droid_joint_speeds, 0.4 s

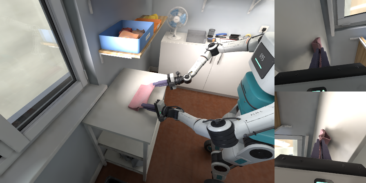R joints 63 31 -107 82 -26 -46 27, 671 -125 841, 93 19 -32, -32 -7 -95, 8. L joints 65 30 -109 77 -31 -38 33, 685 121 835, 91 -27 -33, 31 -9 95, 7. Torso joints 395. Base. Camera 485 739 1545, 28 -70 -66, -94 -35 -2

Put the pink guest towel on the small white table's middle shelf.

[-0.02, -0.03, -0.05, 0.03, 0.00, -0.13, 0.04, 0.95, -0.03, 0.01, 0.00, -0.03, -0.11, 0.07, 0.05, 0.96, -0.001, 0.000, 0.000, 0.000]
